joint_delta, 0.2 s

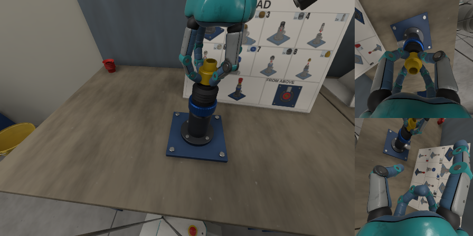R joints 64 83 -63 127 110 -42 64, 398 -181 284, 18 69 -71, 97 -25 0, 56, tips 0 -35 123, 87 0 115, 0 34 123, 17 0 79. L joints 77 26 -69 105 -99 93 -50, 365 27 188, -1 -1 -100, -79 -61 1, 26, tips 0 19 122, 21 0 122, 0 -20 122, -18 0 121. Torso joints 490. Base. Head 16 48. Camera 152 22 302, 64 18 -74, 27 -96 0

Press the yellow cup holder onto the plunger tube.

R500501500501500500501500t500500499i500500500m500499500r500500501 L504501503500507505502485t500469478i459500466m500542464r540500466 B500500500
